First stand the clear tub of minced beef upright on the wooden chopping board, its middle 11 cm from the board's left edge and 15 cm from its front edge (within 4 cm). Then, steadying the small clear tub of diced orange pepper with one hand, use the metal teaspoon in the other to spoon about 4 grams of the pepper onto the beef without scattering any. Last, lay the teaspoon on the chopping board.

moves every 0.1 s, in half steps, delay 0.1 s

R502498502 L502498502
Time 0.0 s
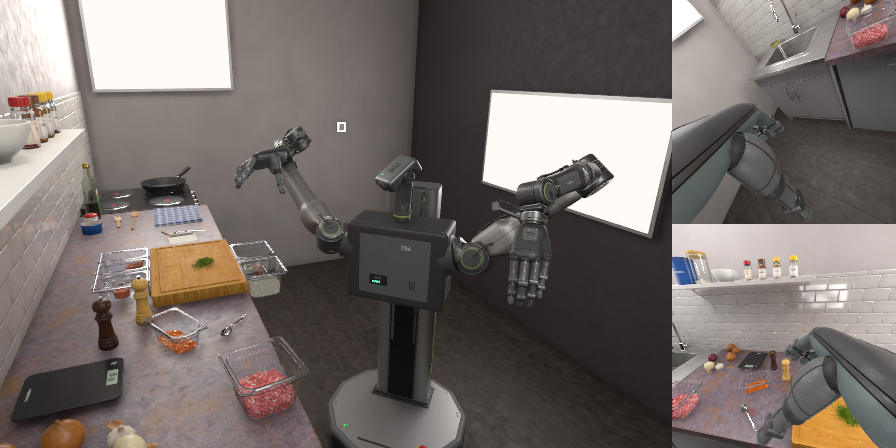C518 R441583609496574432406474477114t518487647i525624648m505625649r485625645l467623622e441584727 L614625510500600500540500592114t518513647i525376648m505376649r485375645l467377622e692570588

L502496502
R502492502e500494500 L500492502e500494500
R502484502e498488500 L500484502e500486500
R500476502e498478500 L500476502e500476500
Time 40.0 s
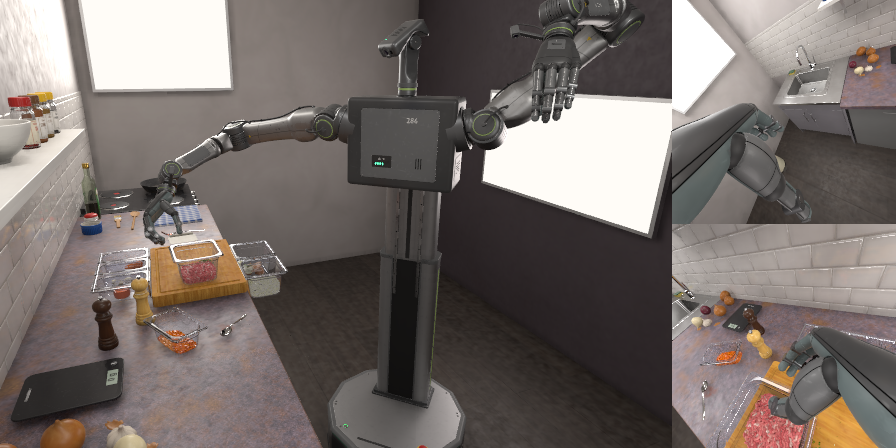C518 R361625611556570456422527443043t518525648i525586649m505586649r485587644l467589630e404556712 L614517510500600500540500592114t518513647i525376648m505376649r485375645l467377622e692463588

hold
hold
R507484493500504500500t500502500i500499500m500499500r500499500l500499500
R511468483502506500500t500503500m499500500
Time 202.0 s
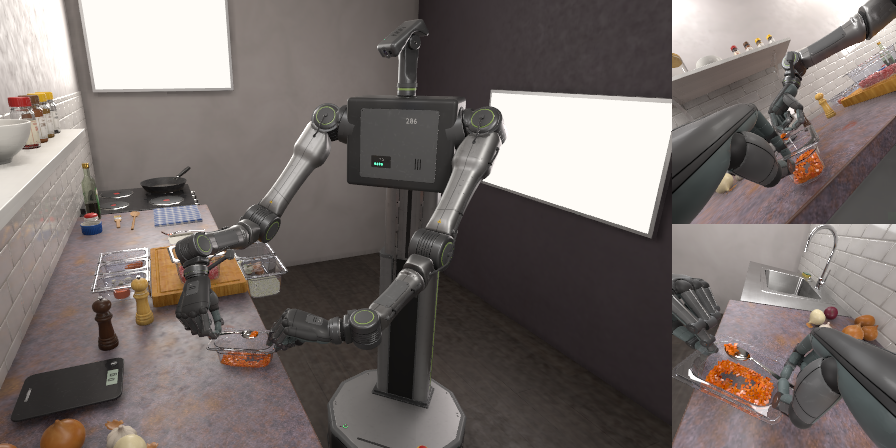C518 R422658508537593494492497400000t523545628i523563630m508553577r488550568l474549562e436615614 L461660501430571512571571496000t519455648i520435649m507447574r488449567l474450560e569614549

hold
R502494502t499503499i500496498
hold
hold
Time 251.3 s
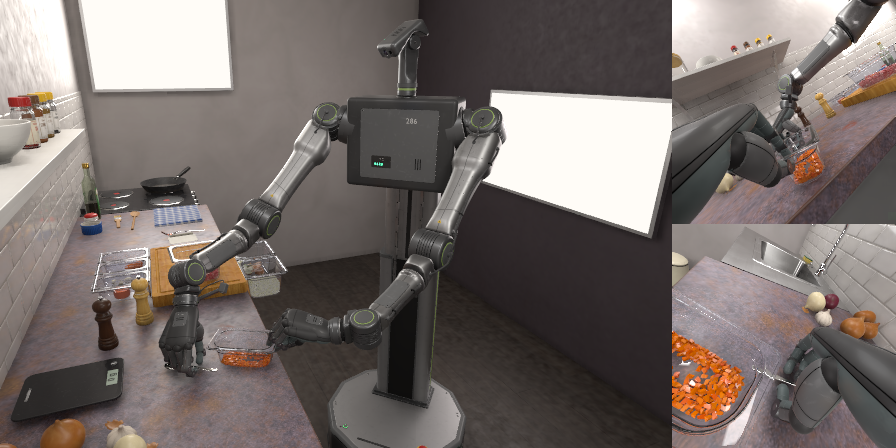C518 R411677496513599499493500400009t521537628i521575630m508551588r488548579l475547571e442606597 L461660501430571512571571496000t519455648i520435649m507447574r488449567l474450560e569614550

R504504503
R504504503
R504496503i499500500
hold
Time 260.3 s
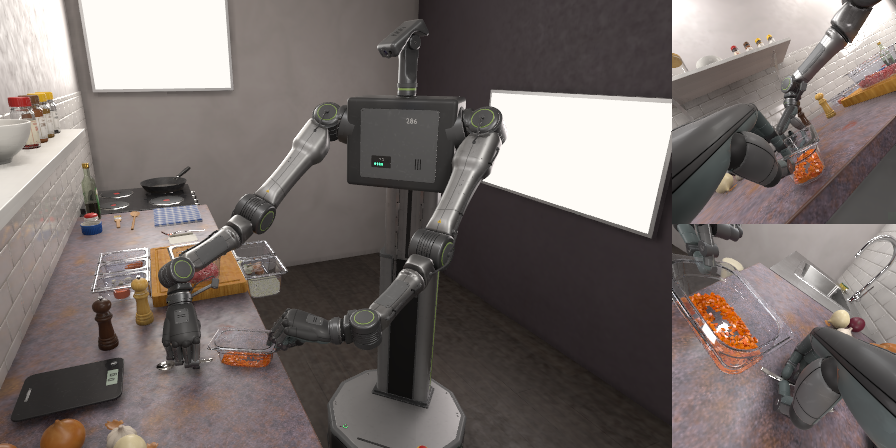C518 R409677503505600501529500404000t520543628i522565630m508551588r488548578l475547571e437602596 L461660501430571512571571496000t519455648i520435649m507447574r488449567l474450560e569614549

Rt501503498i501497498m500500496r500500496l500500497
Rl501500497
Rt501504499m500500496r500500496l501501497
Ri500497499m500500496r500500497l501501497
Rm500500496r500500497
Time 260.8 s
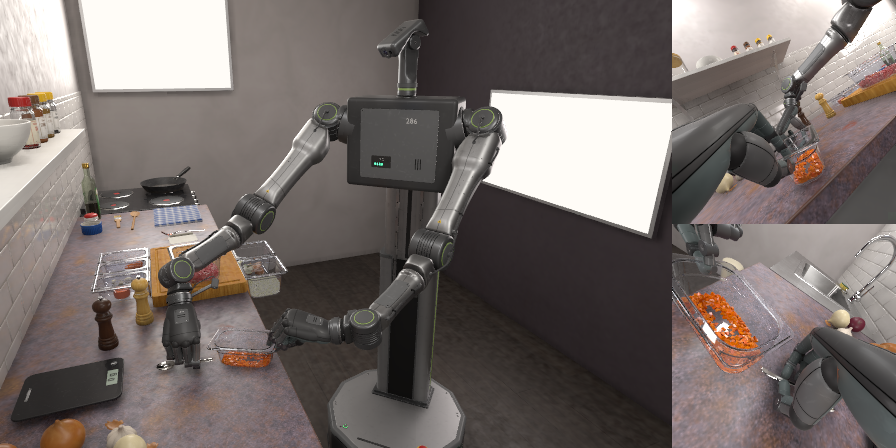C518 R409677503505600501529500404000t521544628i523564629m508551583r489548573l475548566e437602596 L461660501430571512571571496000t519455648i520435649m507447574r488449567l474450560e569614549

Rm500500496r500501497l500500497
hold
Rm500501497r499501498l500501498
hold
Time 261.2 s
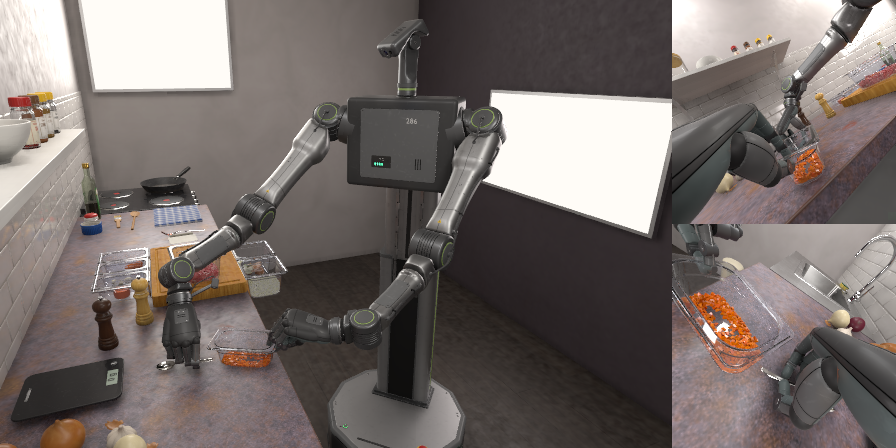C518 R409677503505600501529500404000t521544628i522564629m508552577r488549570l474549563e437602596 L461660501430571512571571496000t519455648i520435649m507447574r488449567l474450560e569614549

R503492505r499501498l500501498
R501484504
R499478506
R499474508
R494474513500496498500t500503498i501496498r500501500
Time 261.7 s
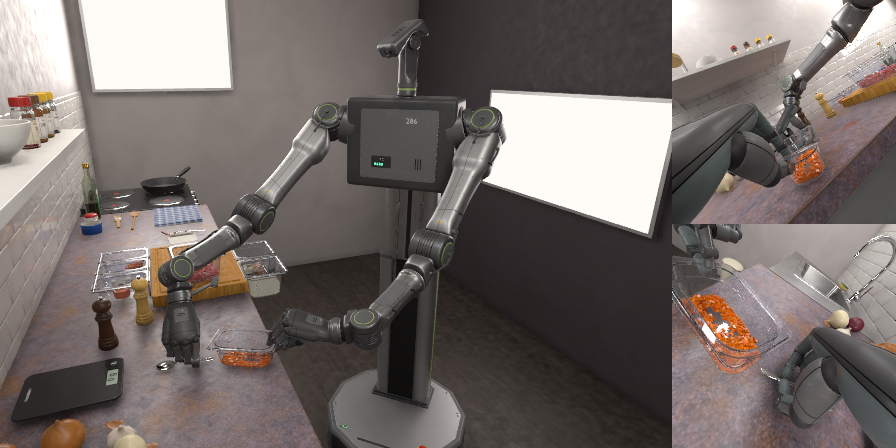C518 R408675504505600501529500404000t521545628i522564630m508552577r488550568l474549562e437603598 L461660501430571512571571496000t519455648i520435649m507447574r488449567l474450560e569614549

R487476520500492498500
R478478527500488498500
R472480534500484500500
R473482540500478500500
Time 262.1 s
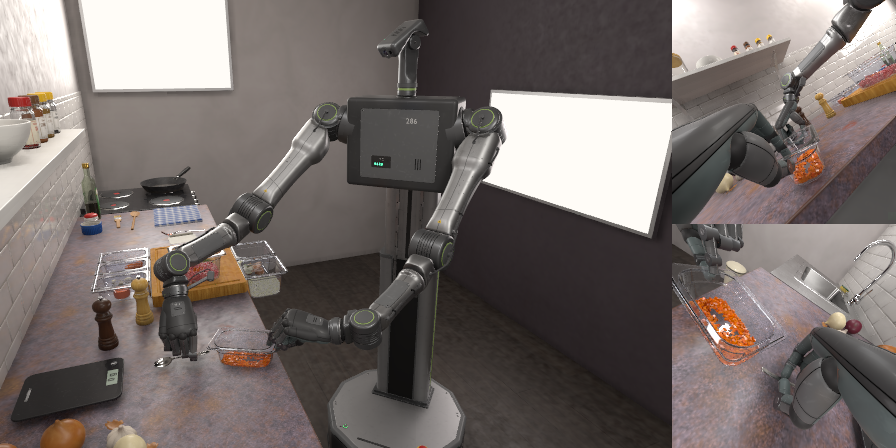C518 R406672506505600502533500406000t521545627i523564630m508552577r488550568l474549562e433601599 L461660501430571512571571496000t519455648i520435649m507447574r488449567l474450560e569614549

R475484547500472500500
R486488552500466500500
R495490558500460500500
R504494563500454500500
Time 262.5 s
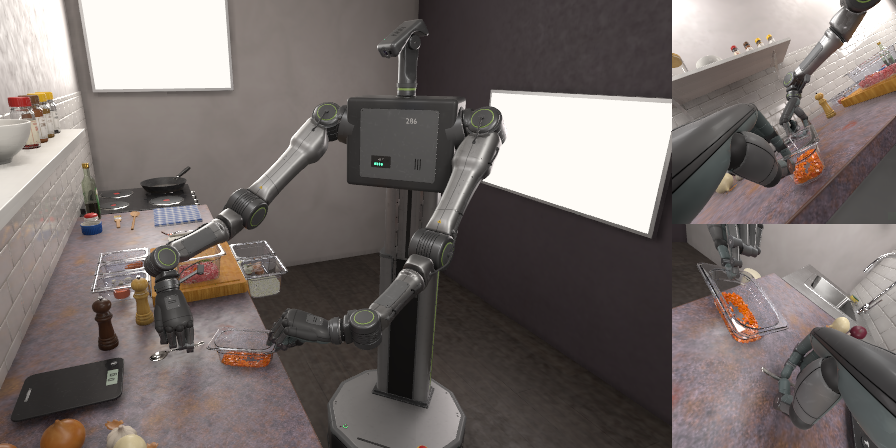C518 R401671513505600502548500412000t521545627i523564630m508552577r488550568l474549562e429598601 L461660501430571512571571496000t519455648i520435649m507447574r488449567l474450560e569614549

R510496564500452500500
R512498565500450500500
R512498565500452500500
R514498565500452498500
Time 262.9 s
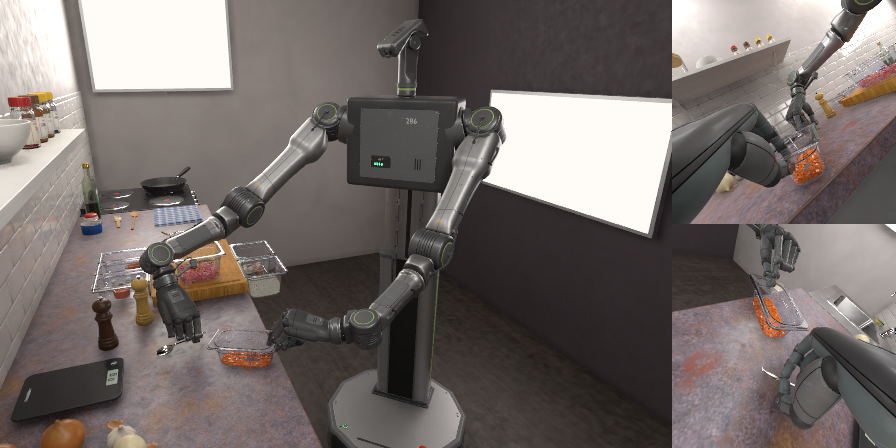C518 R402671523503600503570500428000t521545627i523564630m508552577r488550568l474549562e427598603 L461660501430571512571571496000t519455648i520435649m507447574r488449567l474450560e569614549

R514498567502452498500
R514498565502450498500
R512498565502450500500t500502500
R513500561502456500500
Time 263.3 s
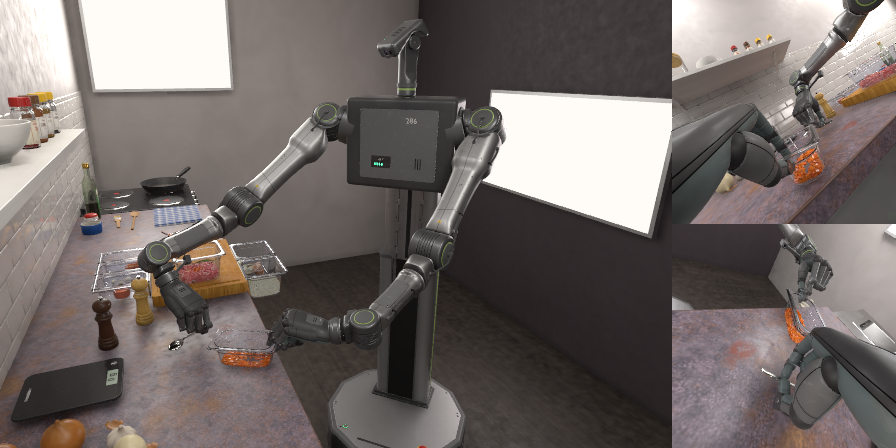C518 R403671533503600504586499450000t521545627i523564630m508552577r488550568l474549562e426598605 L461660501430571512571571496000t519455648i520435649m507447574r488449567l474450560e569614549

R514504555502462500500
R513510545502474500500
R513516534
R510520524
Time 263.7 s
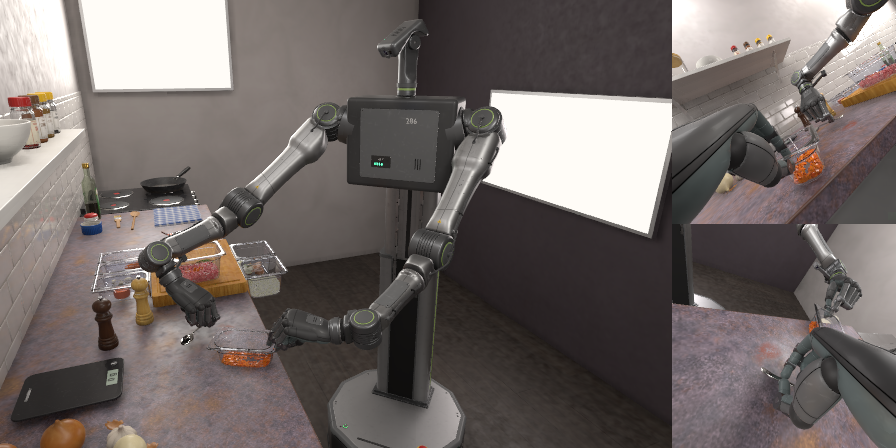C518 R404672542502600504595500468000t521545628i523564630m508552577r488550568l474549562e426601608 L461660501430571512571571496000t519455648i520435649m507447574r488449567l474450560e569614549

R508518515500498500500
R507516509
R505514505
R506508503
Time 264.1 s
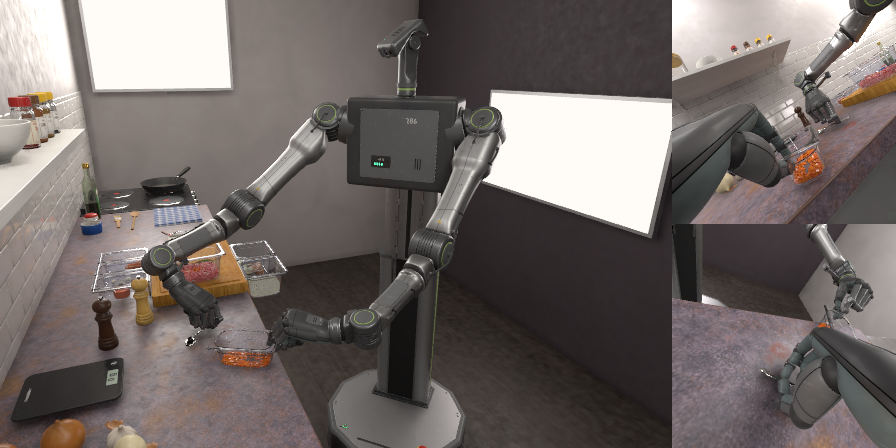C518 R405676544502600505595500470000t521545628i523564630m508552577r488550568l474549562e427602608 L461660501430571512571571496000t519455648i520435649m507447574r488449567l474450560e569614549

hold
hold
hold
Rt500501500i500498499
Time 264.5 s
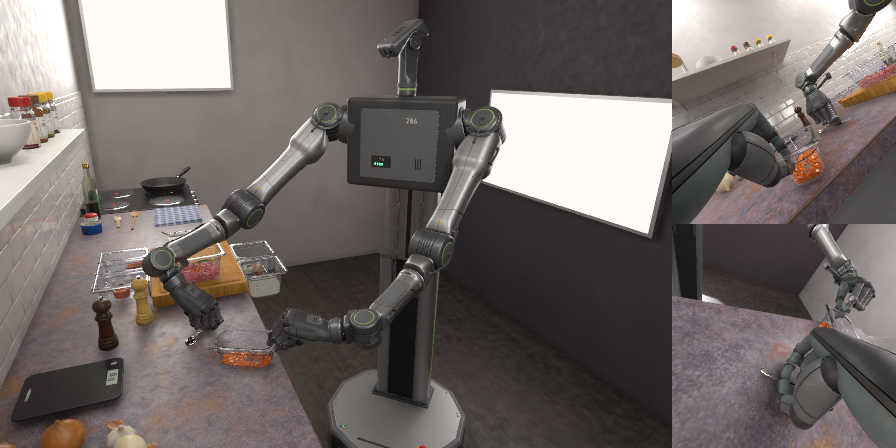C518 R405677544502600505595500470000t521545628i523564630m508552577r488550568l474549562e427602608 L461660501430571512571571496000t519455648i520435649m507447574r488449567l474450560e569614549

R506498503t500499500i500501500
hold
Rt500499500
R504494503t500499500i500502500
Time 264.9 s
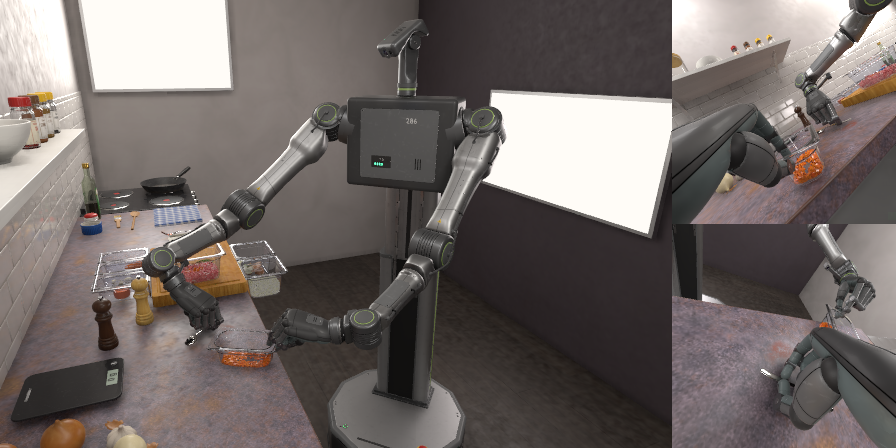C518 R405677544502600505595500470000t521544628i523564630m508552577r488550568l474549562e427602608 L461660501430571512571571496000t519455648i520435649m507447574r488449567l474450560e569614549

R504482503t500497500i500503500
R504466501t500493500i499507500m500500502r500499502l500499502
R502454498500504500500t500491501i499510500m500499506r500497504l500500503
R501452492500510500500t500495500i499508500m500500507r501496504l500499504
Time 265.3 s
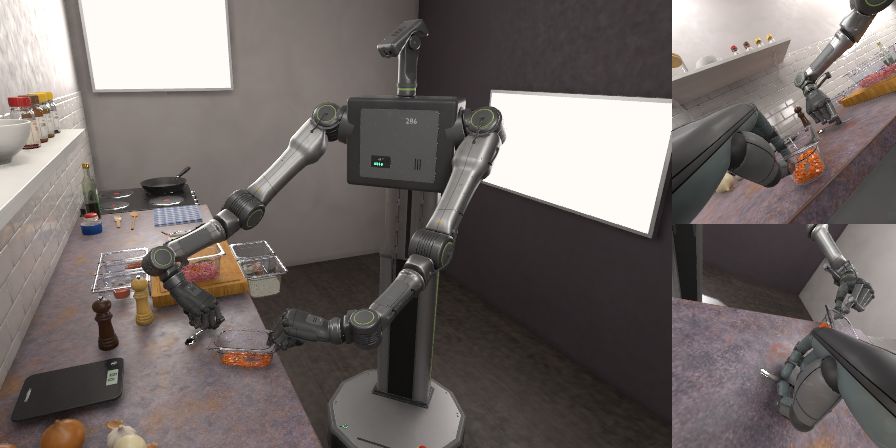C518 R405674544502600505595500470004t521539628i522570629m508552578r488549569l474548563e426602610 L461660501430571512571571496000t519455648i520435649m507447574r488449567l474450560e569614549

R495464481500524500500t500499500i499504500m500500507r500497504 Lt501491497i501510496
R489478468500536500500m500500505r500500502l500499502
R486490459500544500500r500500502l500500502
R487494455500548500500m500500502r500500502
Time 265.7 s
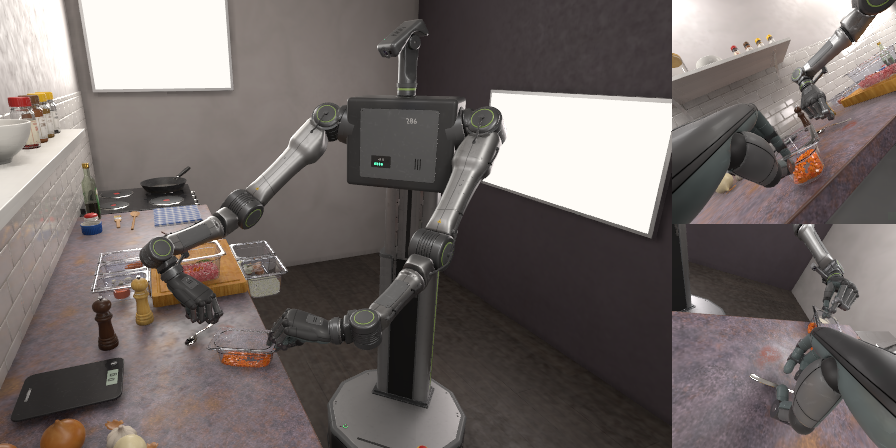C518 R403669540502600505590500457010t521536628i521576629m508552587r488546574l474548566e425602611 L461660501430571512571571496000t518455647i519435649m507447574r488449567l474450560e569614549

R487498455500550502500r500500502l501500502
R484500457500550502500r500501502l501500502
R484500459500550502500
R481500463500550502500r500501502l500499501
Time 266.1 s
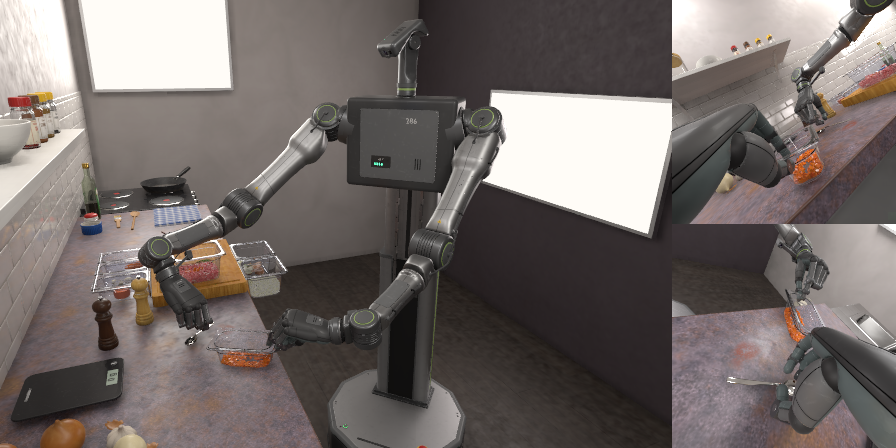C518 R401669533503600505575501434010t521536628i521576629m508552588r488547577l474548569e425601610 L461660501430571512571571496000t518455647i519435649m507447574r488449567l474450560e569614549

R481498463499550504500l500499501
R481500467499550504500
R481498469499550504500l501499501
R478498470499550504500
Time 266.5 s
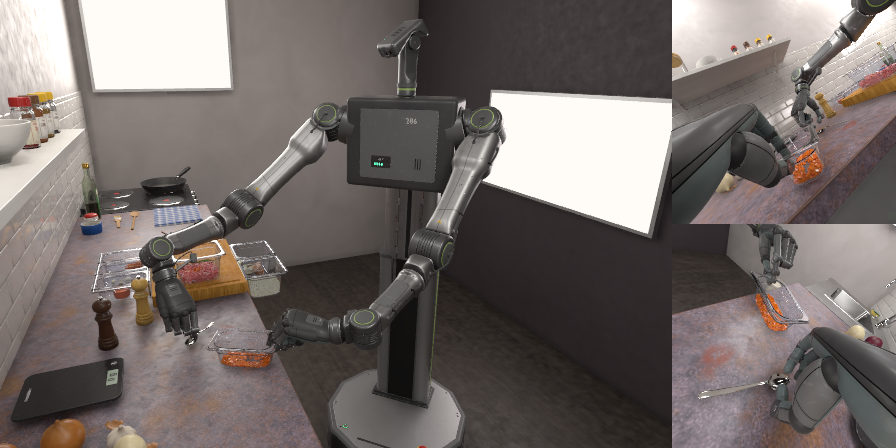C518 R397670526504600505554502416010t521536628i521576629m508552588r488547578l474547570e426603611 L461660501430571512571571496000t518455647i519435649m507447574r488449567l474450560e569614549

R478498472499550504500
R478498474498550502500
R477500478498550502500
R474500482500550502500
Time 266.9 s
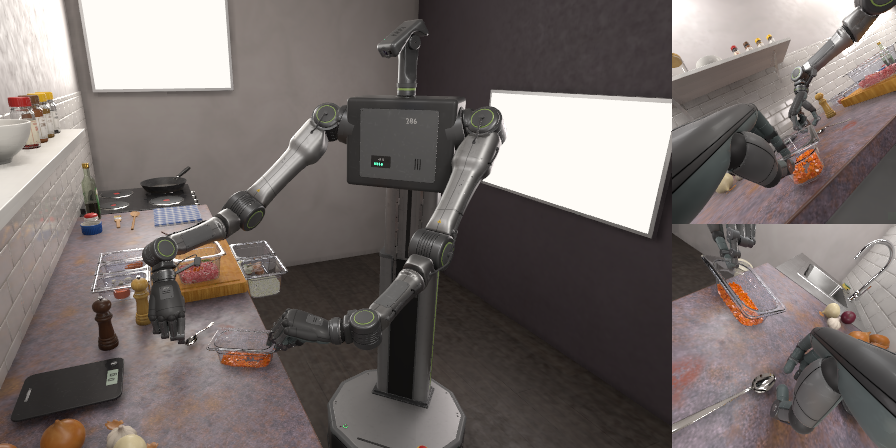C518 R393670521504600504528502404010t521536628i521576629m508552588r488547578l475546571e427605613 L461660501430571512571571496000t518455647i519435649m507447574r488449567l474450560e569614549

R474498486499550504500
R476498488499548504500
R485496494499534504500
hold
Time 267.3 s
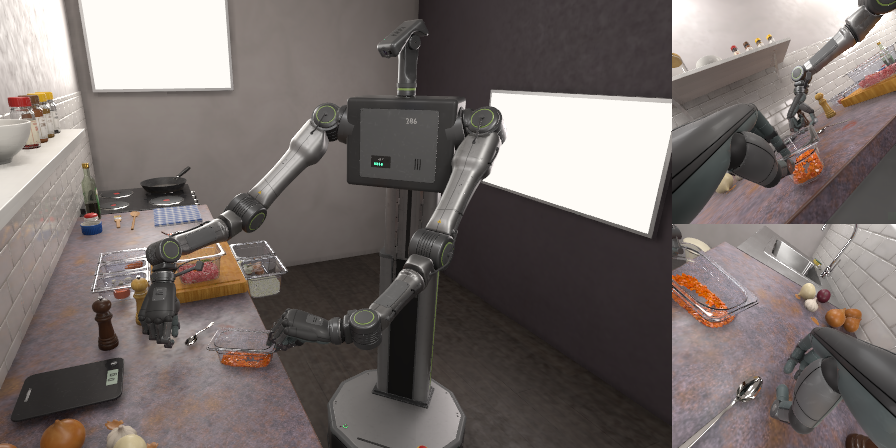C518 R388670518504600503501503400010t521536628i521576629m508552588r488547578l475546571e428607614 L461660501430571512571571496000t518455647i519435649m507447574r488449567l474450560e569614549

hold
hold
hold
R494494499500516500500
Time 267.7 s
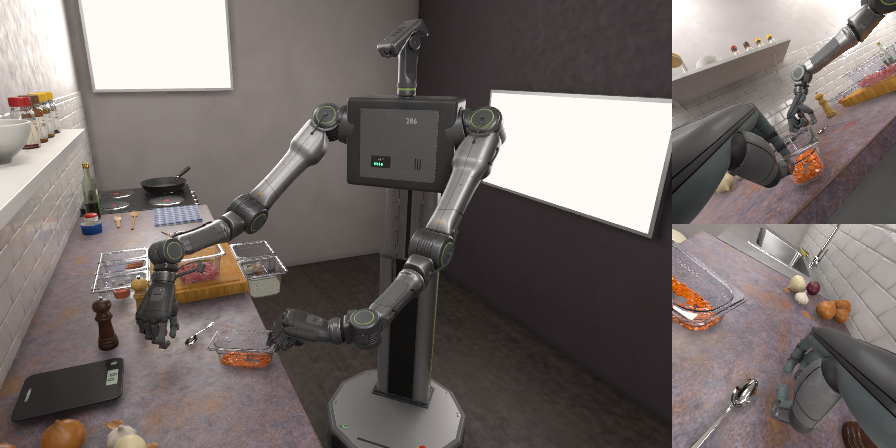C518 R387670518503600502496503400010t521536628i521576629m508552588r488547578l475546571e428608615 L461660501430571512571571496000t518455647i519435649m507447574r488449567l474450560e569614549

R486494498500532502500
R478494499500546502500
R478494501500550502500
R479496505500550502500
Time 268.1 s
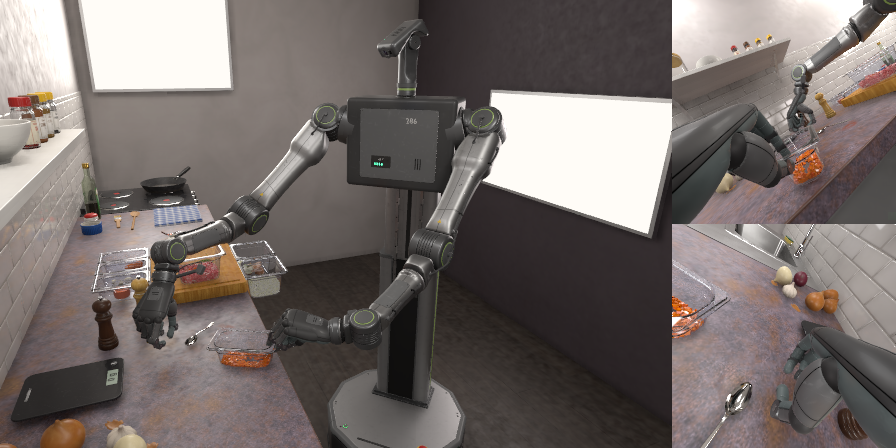C518 R384670518504600502475503403010t521536628i521576629m508552588r488547578l475546571e429609616 L461660501430571512571571496000t518455647i519435649m507447574r488449567l474450560e569614549

R481496507500550502500
R482498511499550504500
R484496514499550504500
R487496516499548504500
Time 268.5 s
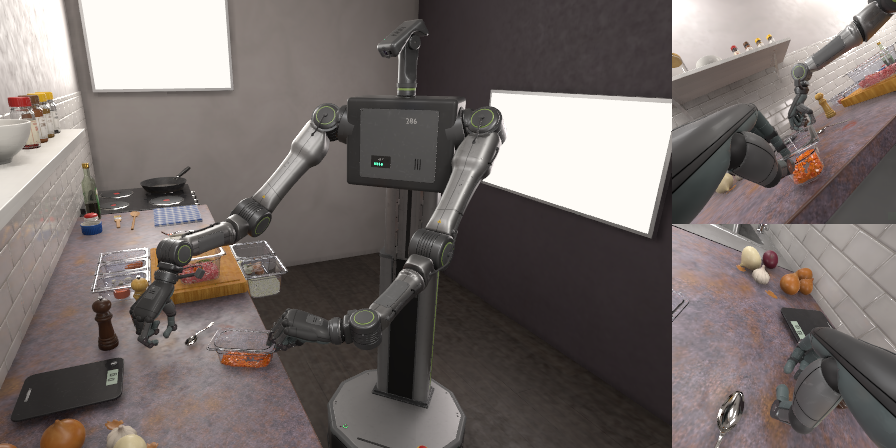C518 R381670519503600501449502414010t521536628i521576629m508552588r488547578l475546571e431612617 L461660501430571512571571496000t518455647i519435649m507447574r488449567l474450560e569614549

R491496521500548502500
R494498523502550502500
R496498528502550502500
R500496528502550502500
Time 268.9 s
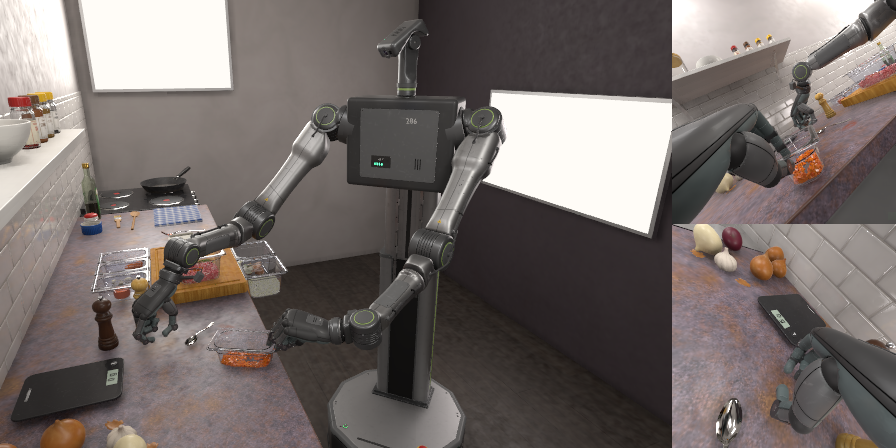C518 R379670522503600500427502431010t521536628i521576629m508552588r488547578l475546571e434615618 L461660501430571512571571496000t518455647i519435649m507447574r488449567l474450560e569614549

R505496531502550502500
R511498534502550502500
R515498537502550502500
R518498539502550502500
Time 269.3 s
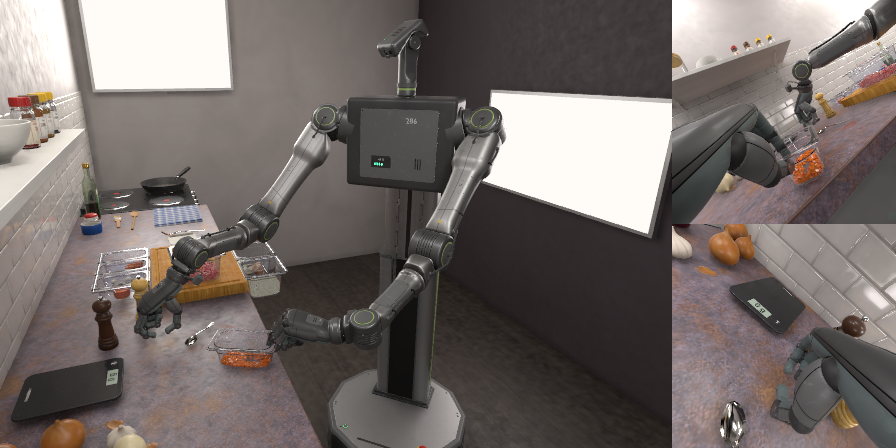C518 R379670527502600500411501454010t521536628i521576629m508552588r488547578l475546571e438618619 L461660501430571512571571496000t518455647i519435649m507447574r488449567l474450560e569614549

R524496540502550500500
R532498541502550500500
R540498543502550500500
R548498544502548500500
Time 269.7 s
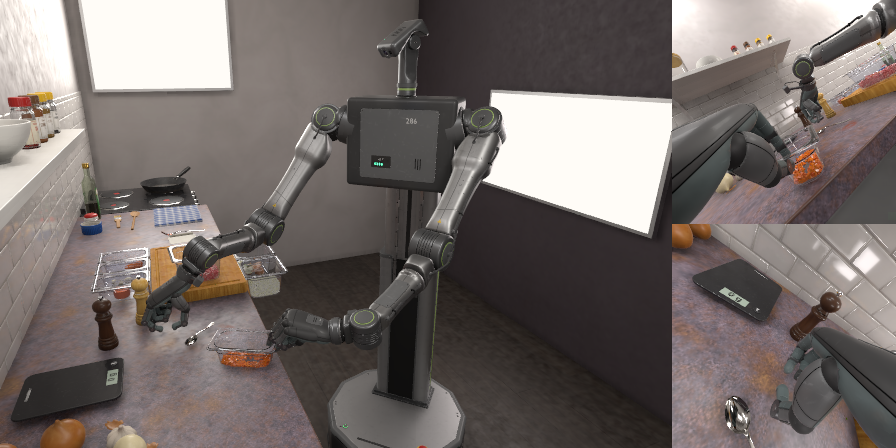C518 R383670534501600499402501481010t521536628i521576629m508552588r488547578l475546571e443622620 L461660501430571512571571496000t518455647i519435649m507447574r488449567l474450560e569614549

R556498543502548502500
R564498544502548500500
R572500544504548501500
R577498540502544500500
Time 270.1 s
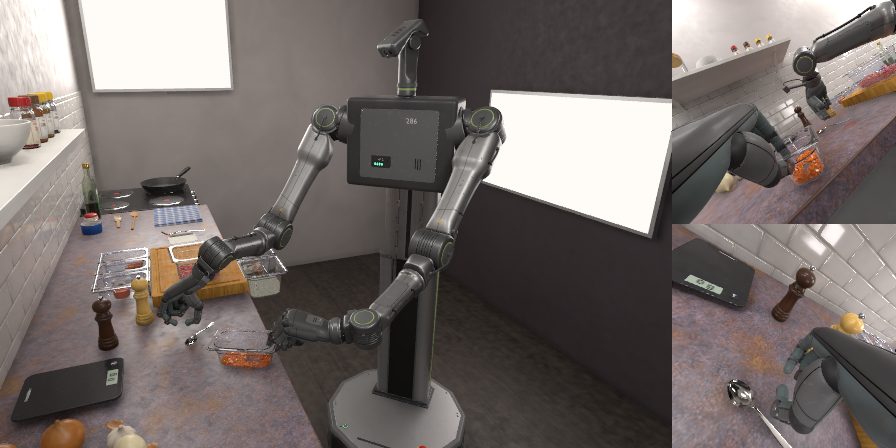C518 R392670541500600499400500508010t521536628i521576629m508552588r488547578l475546571e450627621 L461660501430571512571571496000t518455647i519435649m507447574r488449567l474450560e569614549

R576498534504538501500
R569498527502530500500
R557498521502522498500
R538498514502514498500
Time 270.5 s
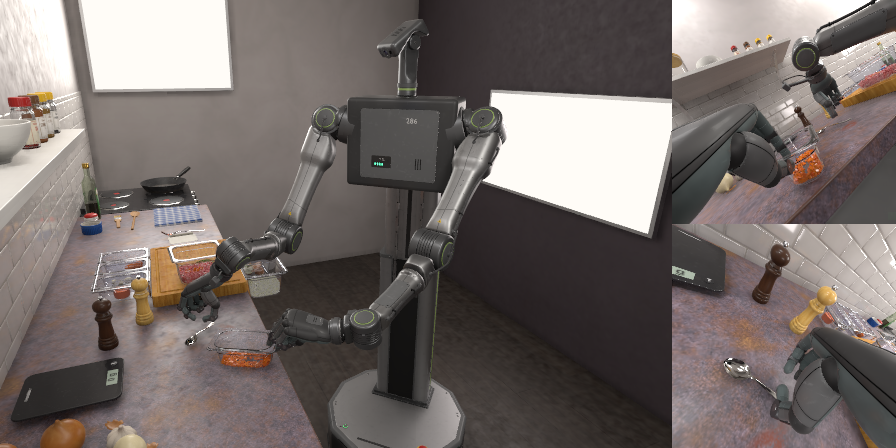C518 R403670546499600499404499527010t521536628i521576629m508552588r488547578l475546571e459630620 L461660501430571512571571496000t518455647i519435649m507447574r488449567l474450560e569614549

hold
hold
hold
hold
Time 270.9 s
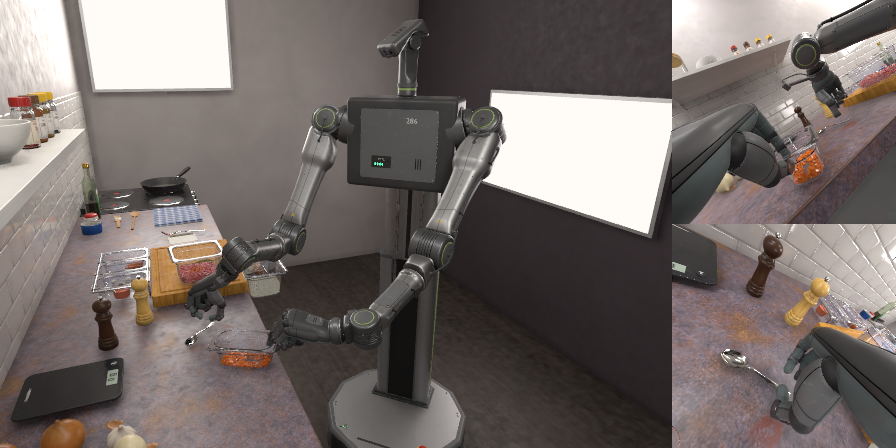C518 R405670547500600500405500530010t521536628i521576629m508552588r488547578l475546571e460631620 L461660501430571512571571496000t518455647i519435649m507447574r488449567l474450560e569614549

hold
hold
R502498500
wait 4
R502500502
R504506503
R503510505
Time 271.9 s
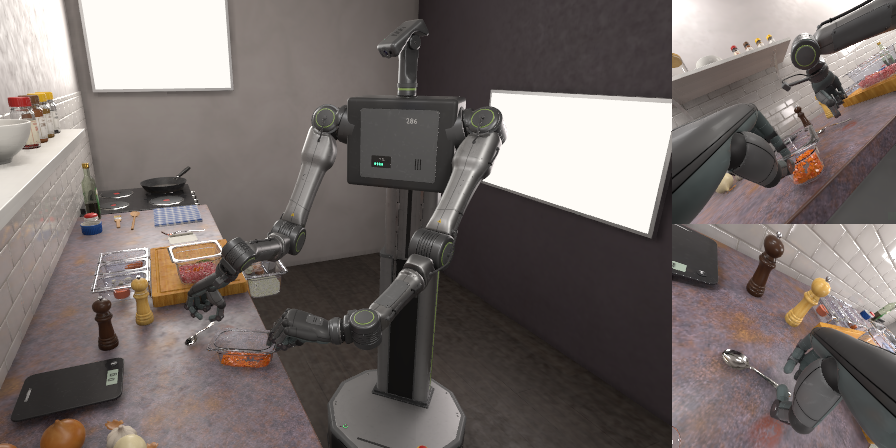C518 R405670547500600500405500530010t521536628i521576629m508552588r488547578l475546571e460630619 L461660501430571512571571496000t518455647i519435649m507447574r488449567l474450560e569614549

R503512505
R503512507
R503512507
R503512507
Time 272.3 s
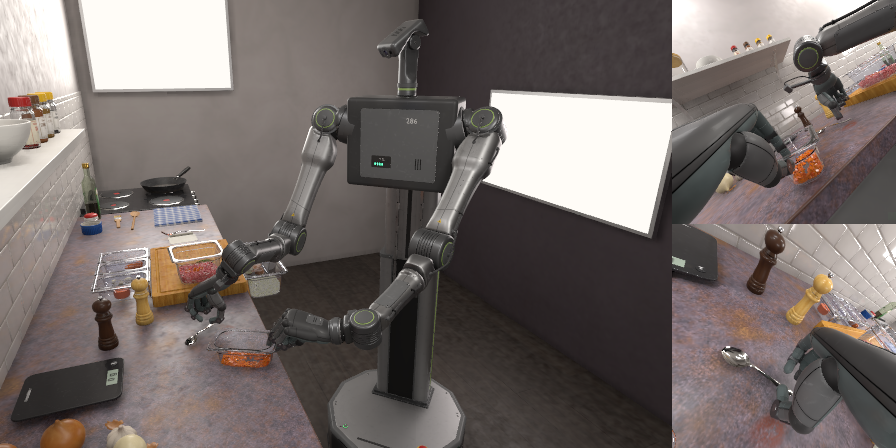C518 R405673547500600500405500530010t521536628i521576629m508552588r488547578l475546571e461631620 L461660501430571512571571496000t518455647i519435649m507447574r488449567l474450560e569614549

R503512505
R504510503
R504510501
R502508500
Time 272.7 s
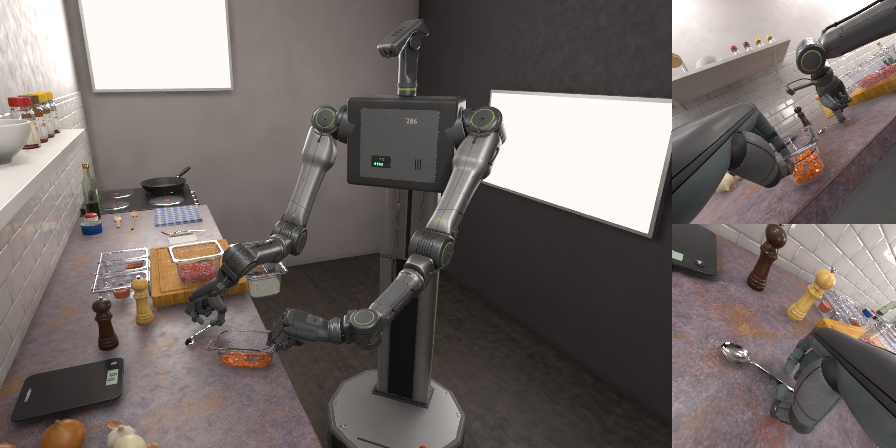C518 R405675548500600500405500530010t521536628i521576629m508552588r488547578l475546571e461631621 L461660501430571512571571496000t518455647i519435649m507447574r488449567l474450560e569614549

R502508502
R502508502
R504506503
R504506501
